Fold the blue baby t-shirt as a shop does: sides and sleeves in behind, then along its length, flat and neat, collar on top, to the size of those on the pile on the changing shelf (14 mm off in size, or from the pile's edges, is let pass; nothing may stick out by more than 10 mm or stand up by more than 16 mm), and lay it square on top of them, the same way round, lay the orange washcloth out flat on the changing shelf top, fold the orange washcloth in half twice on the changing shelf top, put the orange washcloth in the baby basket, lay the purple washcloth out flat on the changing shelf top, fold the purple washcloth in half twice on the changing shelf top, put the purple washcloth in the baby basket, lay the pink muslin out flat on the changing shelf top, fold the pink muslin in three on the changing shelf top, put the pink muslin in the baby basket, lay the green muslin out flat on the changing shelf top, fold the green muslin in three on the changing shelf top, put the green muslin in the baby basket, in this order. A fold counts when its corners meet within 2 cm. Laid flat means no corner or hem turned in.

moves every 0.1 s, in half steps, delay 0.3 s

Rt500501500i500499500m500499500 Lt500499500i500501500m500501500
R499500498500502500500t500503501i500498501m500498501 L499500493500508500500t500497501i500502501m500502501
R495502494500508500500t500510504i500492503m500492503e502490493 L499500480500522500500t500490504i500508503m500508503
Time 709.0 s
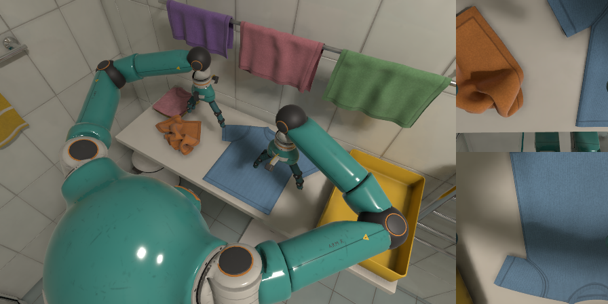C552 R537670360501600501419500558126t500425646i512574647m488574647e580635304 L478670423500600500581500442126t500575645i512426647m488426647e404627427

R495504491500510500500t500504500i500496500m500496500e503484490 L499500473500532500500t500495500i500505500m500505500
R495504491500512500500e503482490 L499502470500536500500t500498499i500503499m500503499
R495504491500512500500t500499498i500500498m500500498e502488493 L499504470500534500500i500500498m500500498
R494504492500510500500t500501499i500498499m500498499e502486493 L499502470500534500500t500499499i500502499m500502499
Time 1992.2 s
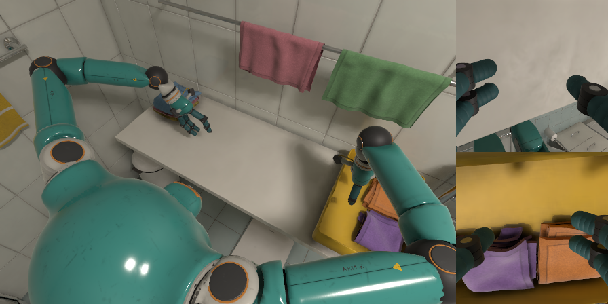C552 R597678348518598497553493585065t500458645i512541646m488540646e581611276 L474673408553582480570444456060t500539645i512462647m488463647e370611409

R521500501505534503500t500506499i500495500m500495500
R520500499505534503500t500502500i500499500m500499500
R518500501505534503500t500506500i500495500m500496500e498496504
R520500502505534503500t500500501i500499500m500499500
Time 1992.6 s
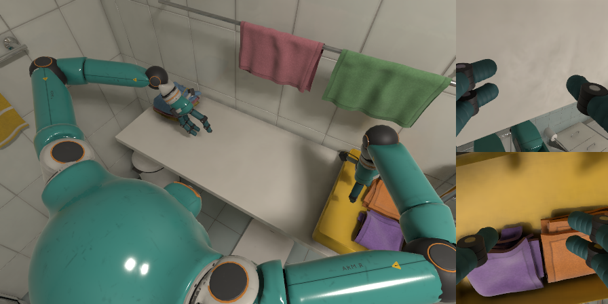C552 R601678348515599497569492572059t500462645i512538646m488537646e581612277 L474673408553582480570444456060t500539645i512462647m488463647e370611409

R520500502505534503500t500504500i500496500m500496500
R518504501507534505500t500501500
R518500501507534505500t500504499m500498500
R520498499505534503500t500501500i500497500m500498500
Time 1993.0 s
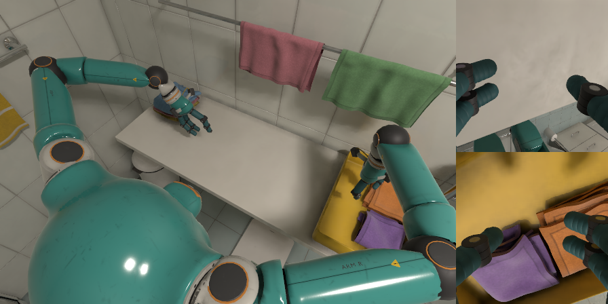C552 R604678348512599497583491554051t500466645i512535646m488535646e581611278 L474673409553582480570444456060t500539645i512462647m488463647e370611409

R518500501505534503500t500503500i500498500
R518500503502536503500t500507499i500495499m500495499
R520502502502536503500t500504500i500495500m500496500
R521502501502536503500m500496501
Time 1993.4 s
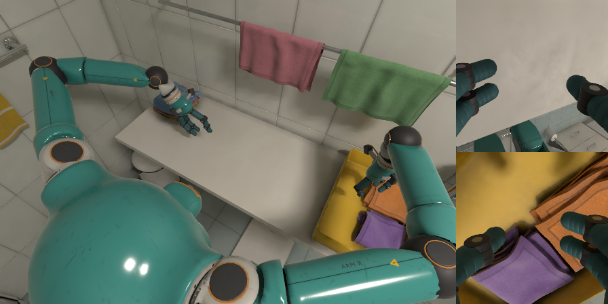C552 R609678348508600499596492528046t500469645i512531646m488532646e581613279 L474673408553582480570444456060t500539645i512462647m488463647e370611409

R521504501502536503500t500501500i500499500m500499500
R521506504501536504500t500507499i500496499m500496499
R522508503501536504500t500503500i500496500m500495500
R522508503501536502500t500501501m500496501
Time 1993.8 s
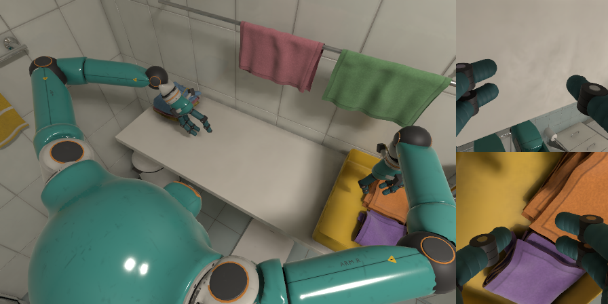C552 R613678349506600499600494501037t500473645i512527646m488528646e581614281 L474673408553582480570444456060t500539645i512462647m488463647e370611409

R520510502501536502500t500501501i500497501m500497501
R516512500502534503500t500501500i500500501m500499500
R513512500501536504500t500506499i500496499m500496499
R511512501500536503500t500501500i500499500m500499500
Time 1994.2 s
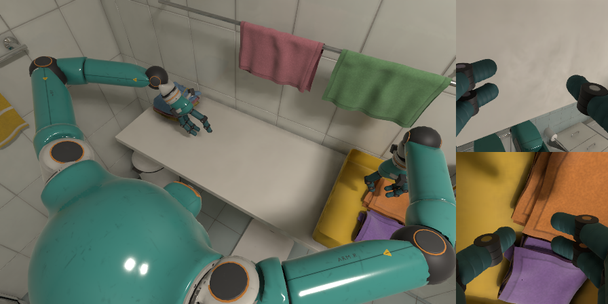C552 R618680349503600499597497474030t500477645i512523646m488523647e581616285 L474673408553582480570444456060t500539645i512462647m488463647e370611409

R507514502501534502500t500504499i500496499m500496499
R503520500501520502500t500500501i500498501m500498501
R500526500t500503499i500498499m500498499
R500530500t500499501i500499501m500499501
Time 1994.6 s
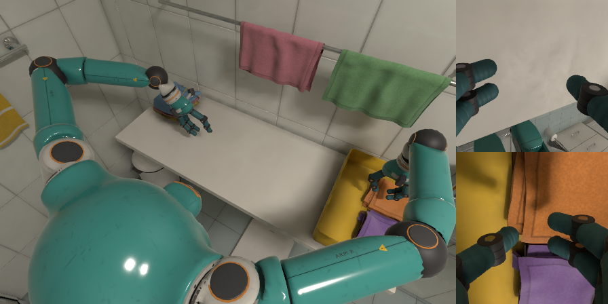C552 R620683349500600499586499449024t500480645i512521646m488521646e580618287 L474673408553582480570444456060t500539645i512462647m488463647e370611409

R500530500500500500500i500499500
R500524500
R500518500
R500514500
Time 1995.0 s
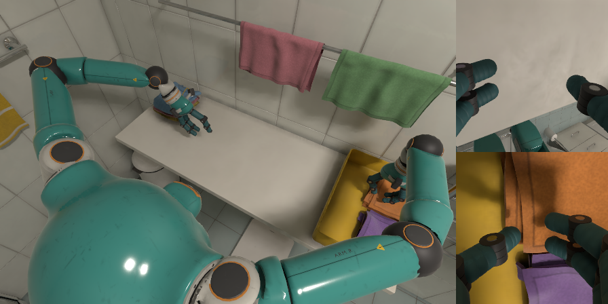C552 R620688349500600500583500445021t500481645i512519647m488519646e580621288 L474673408553582480570444456060t500539645i512462647m488463647e370611409

R500512500
R500510500
R500506500
R500504500m500500499
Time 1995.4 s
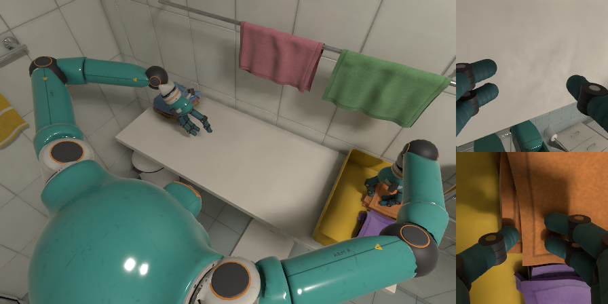C552 R620692349500600500583500444021t500480646i512519646m488519647e580622288 L474673408553582480570444456060t500539645i512462647m488463647e370611409

hold
hold
Ri500501500m500501500
hold
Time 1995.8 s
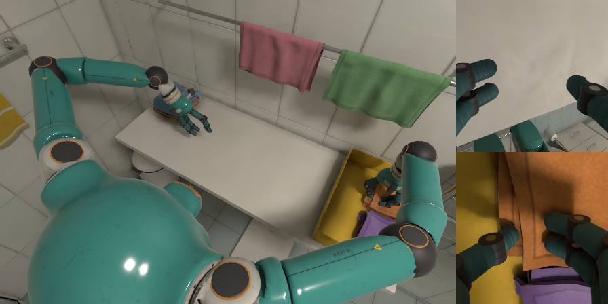C552 R620693349500600500583500444021t500480646i512518646m488518646e580623288 L474673408553582480570444456060t500539645i512462647m488463647e370611409

Rt500505499i500497500m500498500
R502502499t500509497i500494499m500495499
R503502498t500511496i500492498m500492498
R503500498t500509497i500493498m500493498
R503500498t500506498i500494498m500494498
Rt500504499i500496499m500496499
R503500500i500496499m500496499
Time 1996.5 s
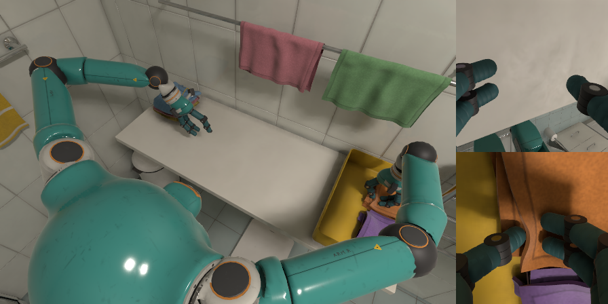C552 R621693349500600500583500444007t500489643i512513645m488514645e580623288 L474673408553582480570444456060t500539645i512462647m488463647e370611409

R504500499m500497500
Rt500503499m500497500
R502502499t500504499i500497499
R503502498i500496499m500497499
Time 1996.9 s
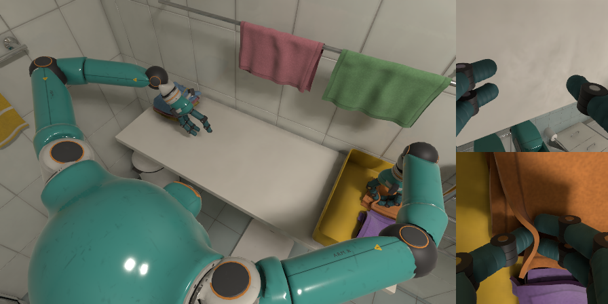C552 R621693349500600500583500444000t500492642i512510644m488510644e580623288 L474673408553582480570444456060t500539645i512462647m488463647e370611409

hold
R503500498m500496499
Rt500505498i500496499
R503500498501500502500
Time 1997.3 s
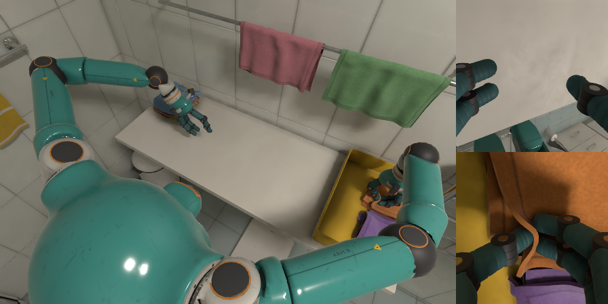C552 R622693348500600500583500444000t500492643i512509644m488509645e580623288 L474673408553582480570444456060t500539645i512462647m488463647e370611409

hold
R502502499i500496499
R502502499501500502500
Rm500496499
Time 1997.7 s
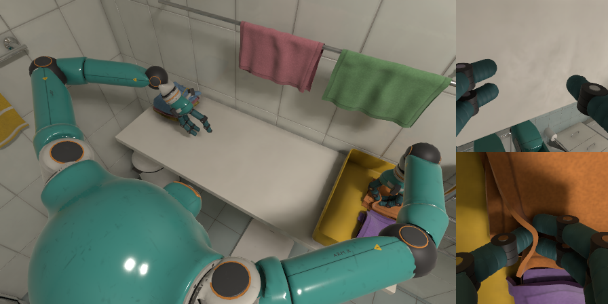C552 R622693348499600500583501445000t500492643i512509645m488509645e580623288 L474673408553582480570444456060t500539645i512462647m488463647e370611409

hold
Rt500506498
Ri500495499
R500500500
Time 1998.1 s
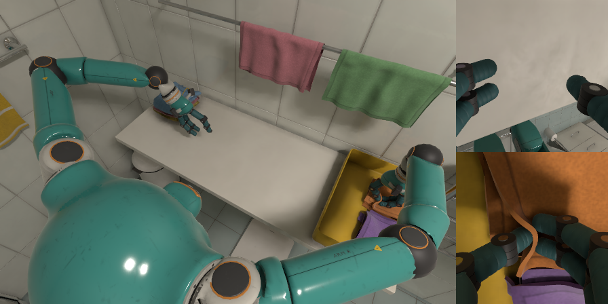C552 R623693348498600501583502444000t500492643i512509645m488509645e580624288 L474673408553582480570444456060t500539645i512462647m488463647e370611409

R501494502i500495498m500495498
R501488502t500507498i500495498
R500488503
R500492503t500507497
R501496504i500494497m500494498
R499498506
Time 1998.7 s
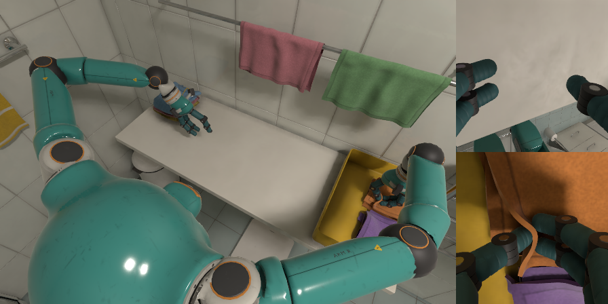C552 R623692348498600501583502444000t500492644i512508646m488509645e580623288 L474673408553582480570444456060t500539645i512462647m488463647e370611409

R498500507
R498500507
R498500507
R496500508
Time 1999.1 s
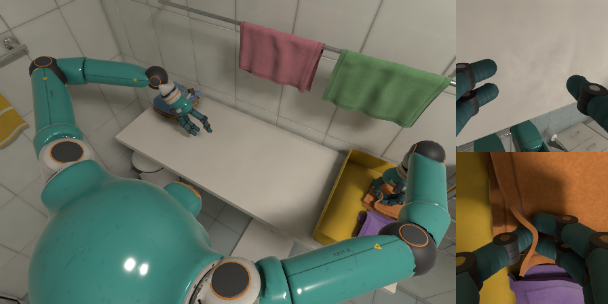C552 R623691349498600501583502445000t500493644i512509646m488509645e580623289 L474673408553582480570444456060t500539645i512462647m488463647e370611409

R496502508
R496502511
R494502512
R494502512
